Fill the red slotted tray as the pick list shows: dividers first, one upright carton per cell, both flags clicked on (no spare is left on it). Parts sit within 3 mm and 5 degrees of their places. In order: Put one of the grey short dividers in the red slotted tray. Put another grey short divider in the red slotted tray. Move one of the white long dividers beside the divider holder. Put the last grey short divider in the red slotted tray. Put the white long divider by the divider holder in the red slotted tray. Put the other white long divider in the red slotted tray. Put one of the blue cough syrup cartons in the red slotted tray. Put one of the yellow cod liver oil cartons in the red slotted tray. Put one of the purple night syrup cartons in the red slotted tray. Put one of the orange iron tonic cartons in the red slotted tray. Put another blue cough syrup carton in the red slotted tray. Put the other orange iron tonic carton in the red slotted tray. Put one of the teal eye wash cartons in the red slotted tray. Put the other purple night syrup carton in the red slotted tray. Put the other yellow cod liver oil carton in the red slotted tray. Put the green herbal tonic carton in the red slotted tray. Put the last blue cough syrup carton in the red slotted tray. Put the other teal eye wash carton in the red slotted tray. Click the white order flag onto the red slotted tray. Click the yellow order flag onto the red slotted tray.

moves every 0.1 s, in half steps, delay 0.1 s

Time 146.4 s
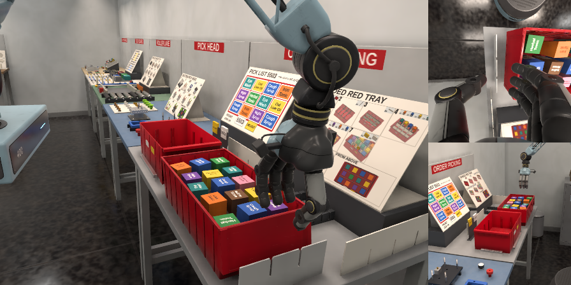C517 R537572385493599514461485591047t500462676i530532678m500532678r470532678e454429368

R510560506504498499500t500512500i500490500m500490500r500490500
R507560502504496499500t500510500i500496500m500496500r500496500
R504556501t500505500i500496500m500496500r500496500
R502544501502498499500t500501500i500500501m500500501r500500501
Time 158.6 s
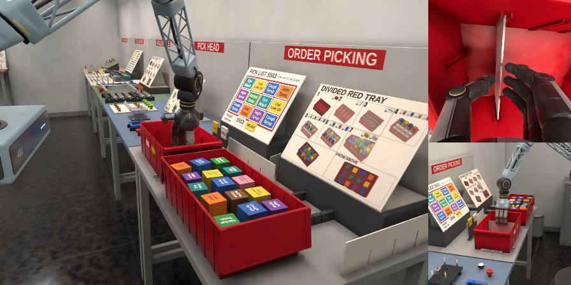C517 R473600543494599512458486590017t500479675i530518677m500518678r470518678e452442466

R505432497498518501500
R515426494497534503500t500501500i500499500
R539430490493552504500t500502499i500498499
R559444480491562505500t500501500
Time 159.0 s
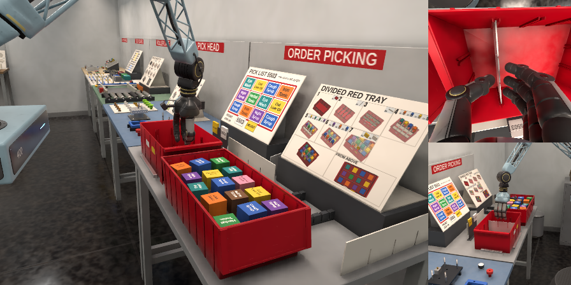C517 R477585542495599511478488597016t500479676i530518678m500519678r470519678e445433462

R576462476491568505500t500501499
R585476475492568502500t500505499i500497500m500498500r500498500
R588488474492568502500t500509497i500495499m500496499r500496499
R588492474494568500500t500510497m500495499r500495499
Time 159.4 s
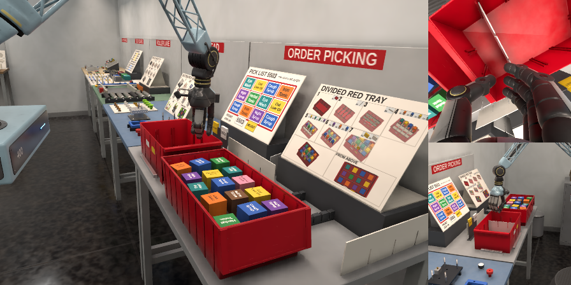C517 R493580537497600508525493597011t500483674i530515677m500517677r470517677e444433463

R588494472494568500500t500497502i500502501m500501501r500501501
R588496472494568500500i500504501m500502501r500502501
R586500475494568500500t500493503
R586506475495568497500
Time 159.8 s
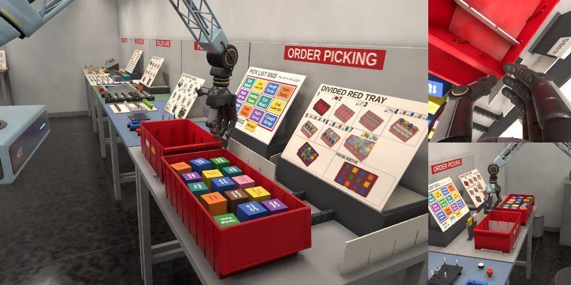C517 R508579533499600504563497578011t500482675i530516678m500517678r470517678e445435466

R574524476495564497500
R556544479495558497500
R530554490497538497500
R510550497
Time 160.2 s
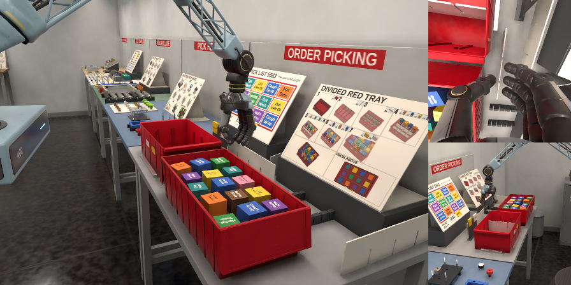C517 R522585528501600501590499544014t500481676i530518678m500517678r470517678e448443471

R498530499
hold
hold
R500498500
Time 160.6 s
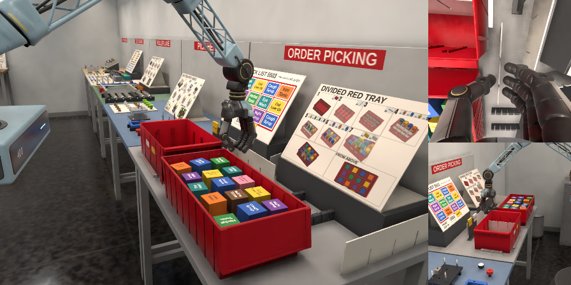C517 R522590528502600500591498542014t500480676i530518678m500517678r470517678e450447474

hold
R502510499
R501526498
R501538498
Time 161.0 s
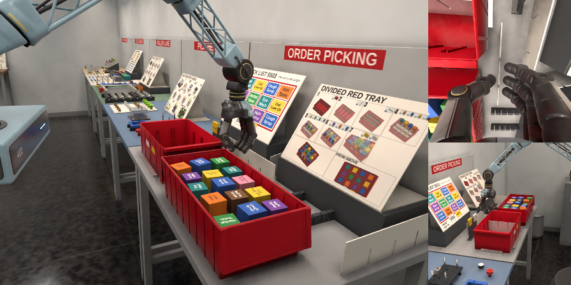C517 R523591528503600501591497542014t500480676i530518678m500517678r470517678e450447474

R502538499
R501532502
R500530500
R500522500
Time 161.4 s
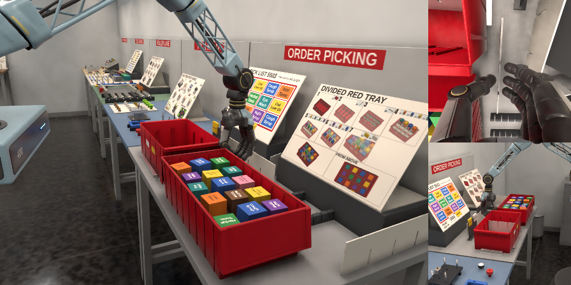C517 R523598528502600500591498542014t500480676i530518678m500517678r470517678e452452476

R499512498
hold
hold
Rt500504500i500497500m500497500r500497500
Rt500505500i500495500m500495500r500495500
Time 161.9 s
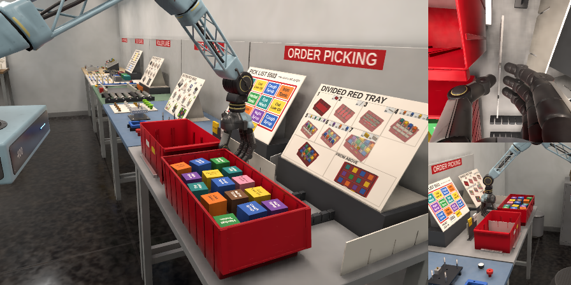C517 R523601528502600501591497542014t500480676i530518678m500517678r470517678e453453476

Rt500506500
Rt500506500i500495500m500495500r500495500
Rt500505500i500495500m500495500r500495500
Rt500505500i500495500m500495500r500495500
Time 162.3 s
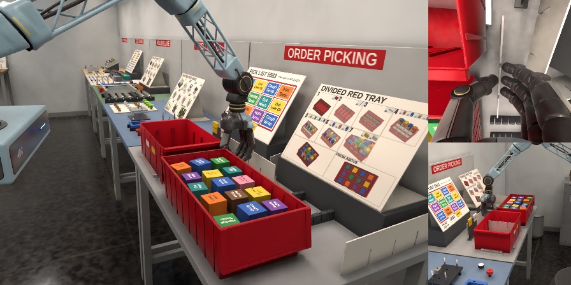C517 R523601528503600501591497542004t500486676i530513678m500513678r470512678e453453476

R500494500t500501500i500498500m500499500r500499500
R500482500t500510495i500496498m500496498r500496498
R500474500t500519490i500492496m500492496r500492496
R500470500t500525486i500488494m500488494r500487494
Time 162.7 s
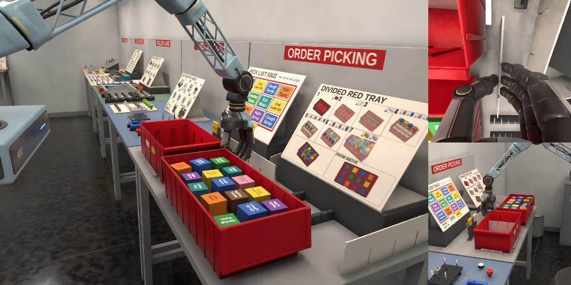C517 R523599528503600501591497542000t500488676i530510678m500510678r470510678e452452476

R502478499t500523487
R502488501t500523488i500488495m500488495
hold
hold
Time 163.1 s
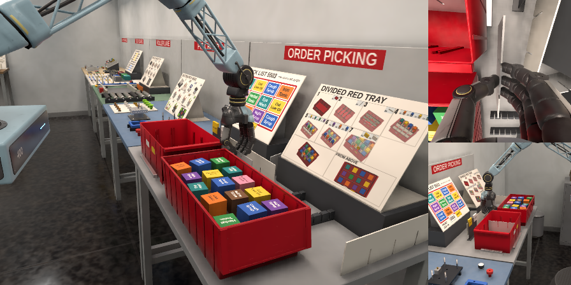C517 R523595528503600501591497542000t500489675i530510678m500510678r470510678e451450475

hold
R499476498
R498450501
R500420500
